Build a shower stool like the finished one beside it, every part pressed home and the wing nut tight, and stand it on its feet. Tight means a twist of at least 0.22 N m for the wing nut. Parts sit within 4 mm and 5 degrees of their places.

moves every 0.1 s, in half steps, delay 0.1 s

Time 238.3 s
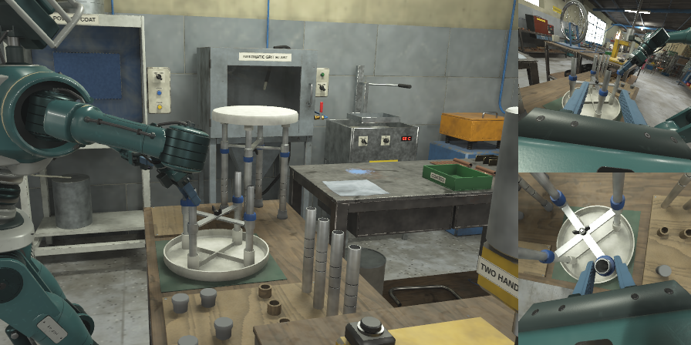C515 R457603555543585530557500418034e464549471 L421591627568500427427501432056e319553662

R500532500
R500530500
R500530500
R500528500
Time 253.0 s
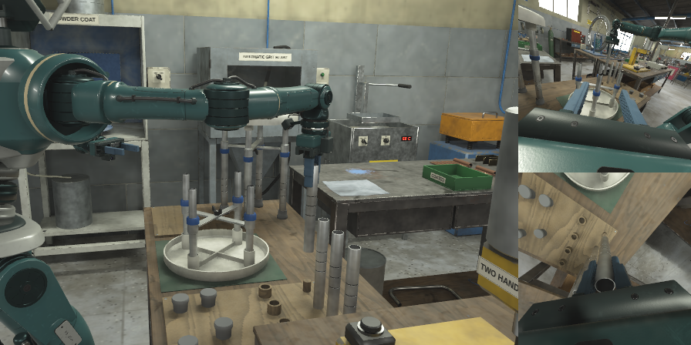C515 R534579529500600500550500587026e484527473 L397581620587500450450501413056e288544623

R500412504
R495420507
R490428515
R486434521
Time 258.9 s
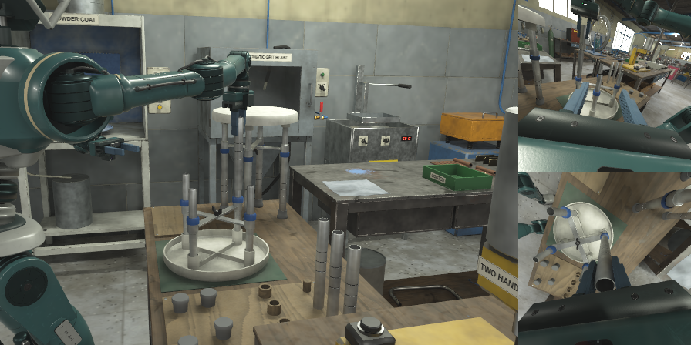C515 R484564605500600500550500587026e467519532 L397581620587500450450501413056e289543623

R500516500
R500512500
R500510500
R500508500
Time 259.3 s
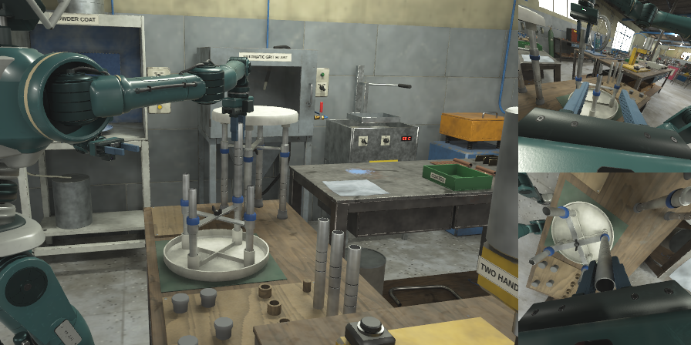C515 R484568605500600500550500587026e468521532 L397581620587500450450501413056e289543623

R500508500
R500510500
R500514500
R501516502
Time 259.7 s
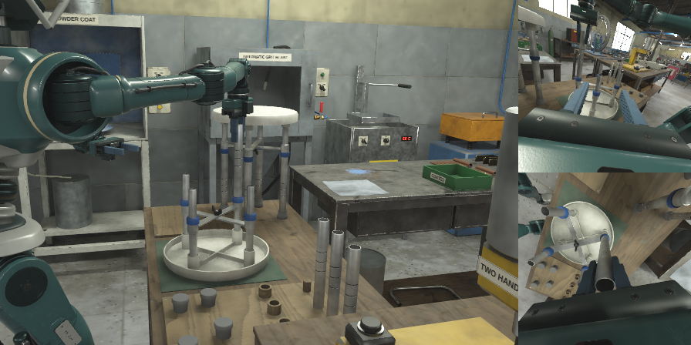C515 R484568605501600500550500587026e468521532 L397581620587500450450501413056e289543623

R501518502
hold
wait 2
R502510499
R502504499
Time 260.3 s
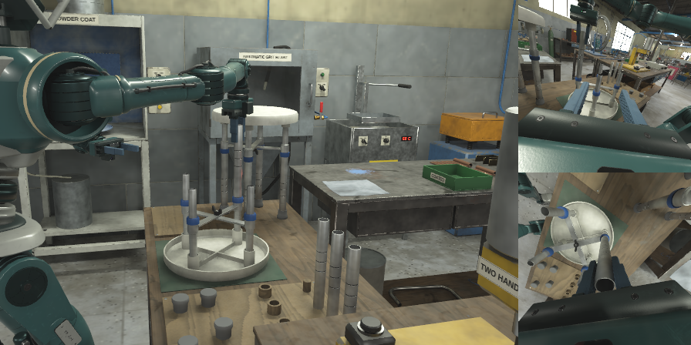C515 R484569605501600500550500587026e468521532 L397581619587500450450501413056e289543623

R503498501
R501494502
R500490500
R500488500
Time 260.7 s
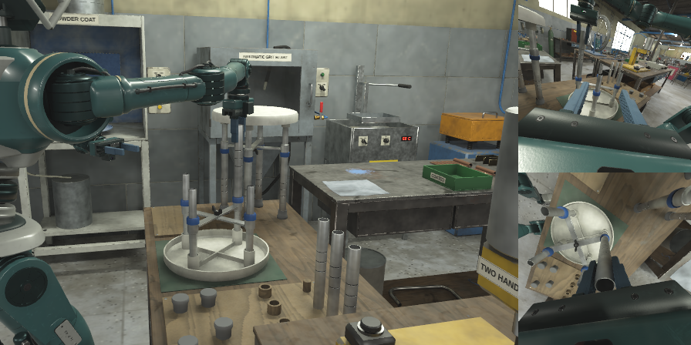C515 R484569605500600500550500587026e468521532 L397581620587500450450501413056e289543623

hold
hold
hold
R500494500
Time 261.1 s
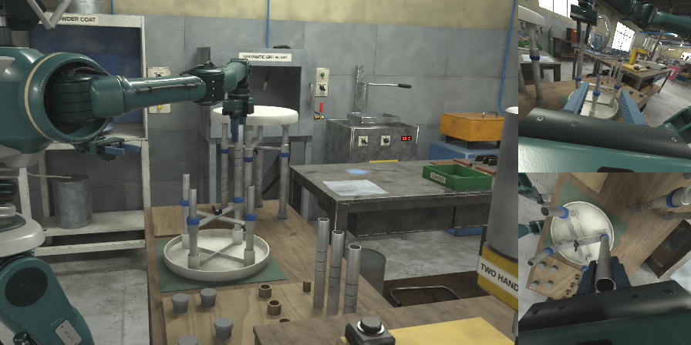C515 R485568605500600500550500586026e468521532 L397581620587500450450501413056e289543623

R499498498
R497500499
R497500499
hold
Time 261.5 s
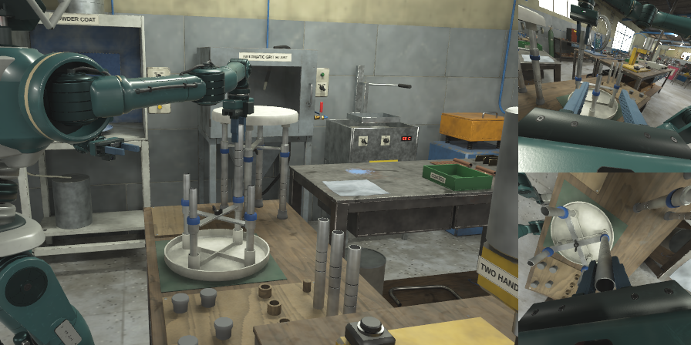C515 R485569605500600500550500587026e468521532 L397581620587500450450501413056e289543623

R499500498
hold
hold
R499502498500500500524
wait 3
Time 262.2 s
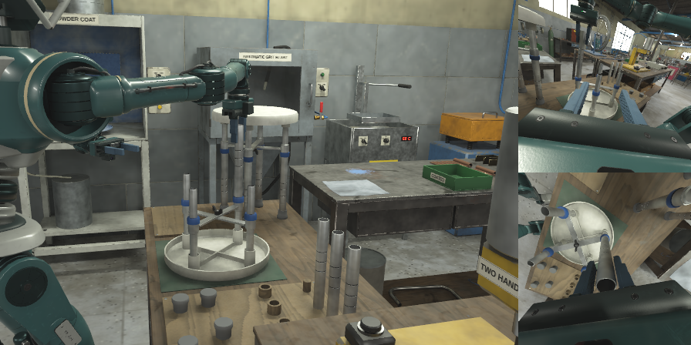C515 R484569605500600500550500586037e468521532 L397581620587500450450501413056e289543623

hold
hold
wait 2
R500492500
R499478498
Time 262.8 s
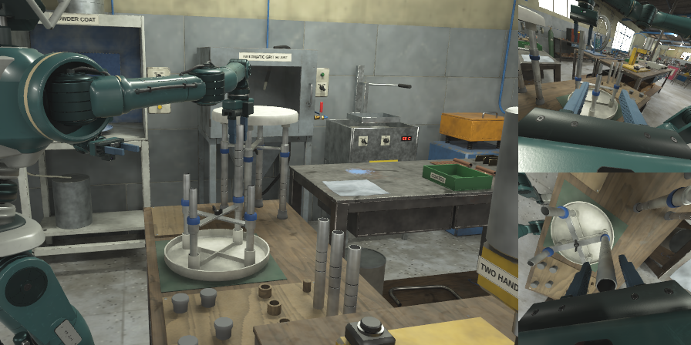C515 R485569605500600500550500587050e468521532 L397581620587500450450501413056e289543623

R499460498
R500446500
R500434500
R501426497
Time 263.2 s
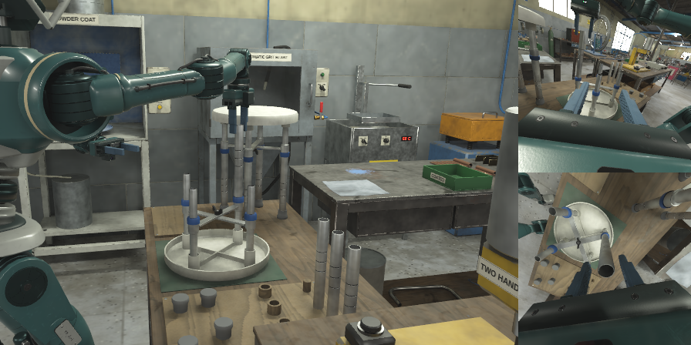C515 R485560605501600500550500586050e467518532 L397581620587500450450501413056e289543623

R512438480
R526474455
R540506431
R545522422
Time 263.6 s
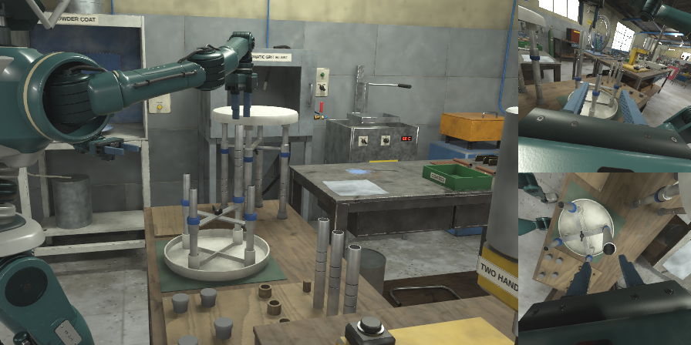C515 R488550598501600500550499587050e469512529 L397581620587500450450501413056e289543623

R545526419
R544528420
R544528420
R544528420
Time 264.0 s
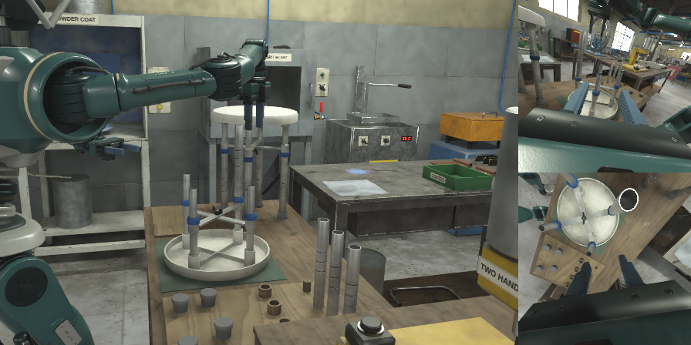C515 R498556581501600500550499587050e479516512 L397581620587500450450501413056e289543623

R545526418
R545526415
R545524418
R545526419
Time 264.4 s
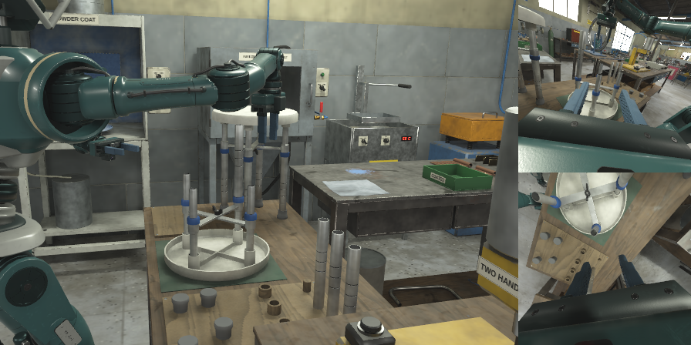C515 R508561564501600500550499587050e484520495 L397581620587500450450501413056e289543623

R547526418
R546526417
R545524419e498504445
R545522422
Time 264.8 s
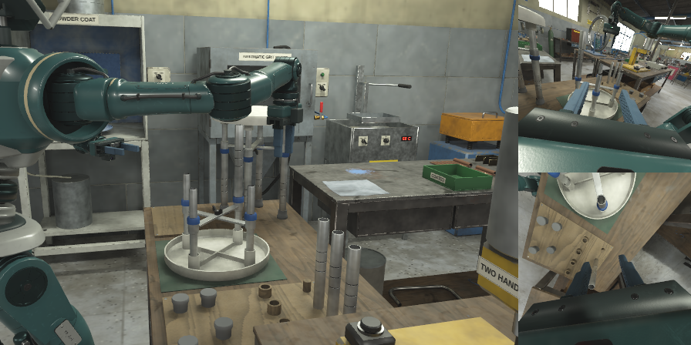C515 R518567546500600500550500587050e485523481 L397581620587500450450501413056e289543623

R546522424
R548526420
R549530417
R546528417
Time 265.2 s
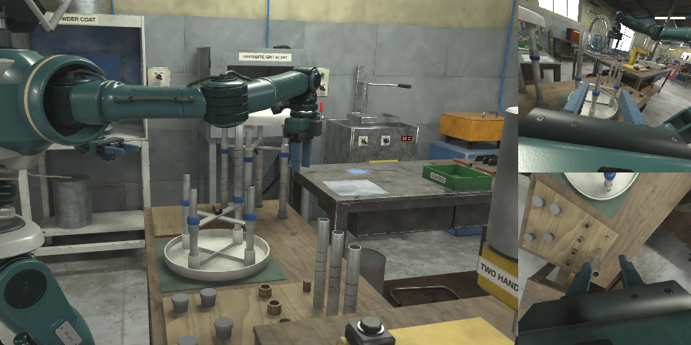C515 R528572529500600500550500587050e484525470 L397581620587500450450501413056e288544623

R540534422
R537542433
R531554447
R523566463
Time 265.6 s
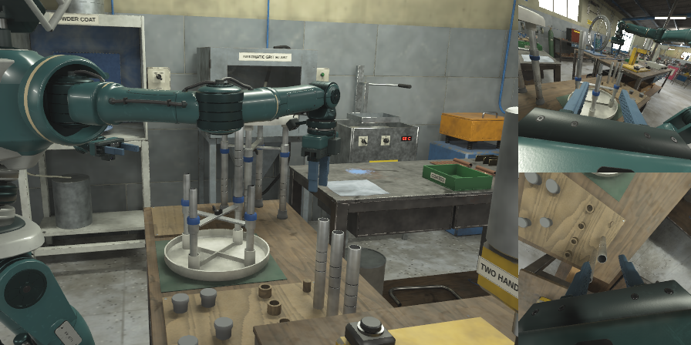C515 R537580514500600500550500587050e482527462 L397581620587500450450501413056e288544623

R515576476e500510500
R508586489
R504586498
R500576500
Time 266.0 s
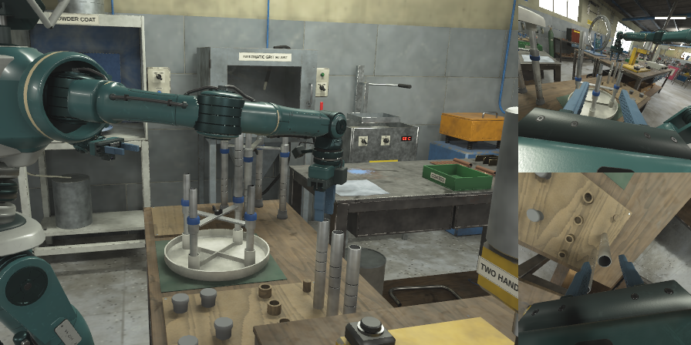C515 R540598509500600500550500587050e482530462 L397581620587500450450501413056e289543623

R499558503
R498542501
R500526500
hold
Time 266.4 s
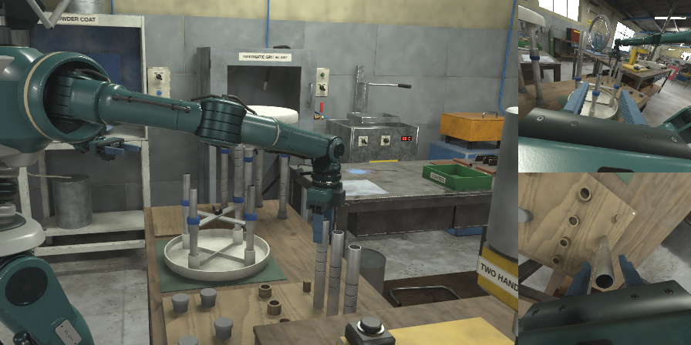C515 R539609509500600500550500587050e482534465 L397581620587500450450501413056e289543623

hold
hold
hold
R498500501500500500460
R498500501500500500460
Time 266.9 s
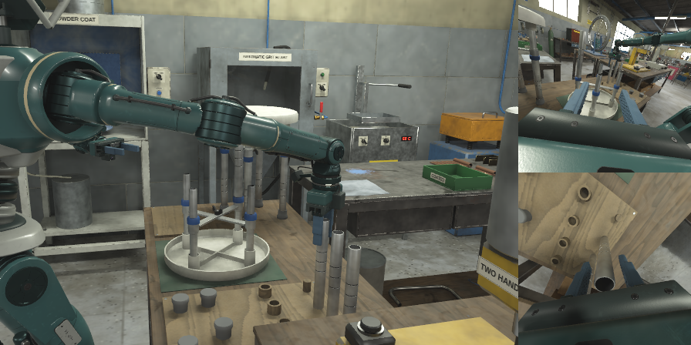C515 R540610509500600500550500587050e482534465 L397581620587500450450501413056e289543623

R498500501500500500460
R498500501500500500460
hold
hold
